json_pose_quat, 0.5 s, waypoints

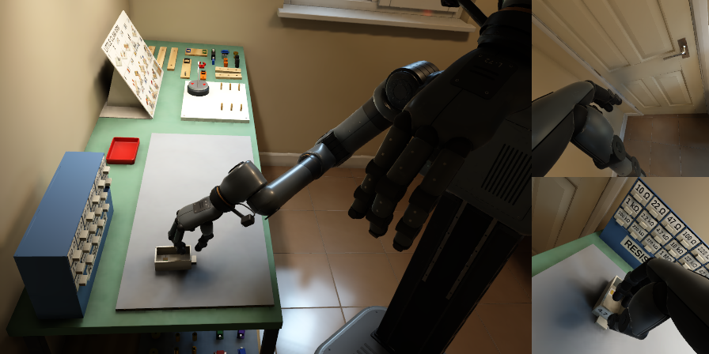R 551 -398 64, 8 -5 -100, 88 -47 10, 20, tips 17 28 124, 25 65 125, 6 65 125, -13 41 66. L 603 60 581, 0 0 -100, -100 0 0, 96, tips 17 13 122, 29 -106 123, 6 -107 125, -18 -107 121. Camera 923 182 812, -57 -55 -61, -75 65 11
{"right": {"position": [0.551, -0.398, 0.064], "rotation": [0.044, 0.857, 0.512, 0.023], "gripper": 0.020, "thumb": [0.017, 0.028, 0.124], "index": [0.025, 0.065, 0.125], "middle": [0.006, 0.065, 0.125], "ring": [-0.013, 0.041, 0.066]}, "left": {"position": [0.603, 0.060, 0.581], "rotation": [0.001, 0.707, -0.707, 0.000], "gripper": 0.096, "thumb": [0.017, 0.013, 0.122], "index": [0.029, -0.106, 0.123], "middle": [0.006, -0.107, 0.125], "ring": [-0.018, -0.107, 0.121]}}

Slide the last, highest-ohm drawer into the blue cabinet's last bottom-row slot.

{"right": {"position": [0.551, -0.398, 0.038], "rotation": [0.044, 0.855, 0.516, 0.023], "gripper": 0.005, "thumb": [0.017, 0.036, 0.124], "index": [0.024, 0.056, 0.125], "middle": [0.006, 0.057, 0.125], "ring": [-0.013, 0.041, 0.067]}}
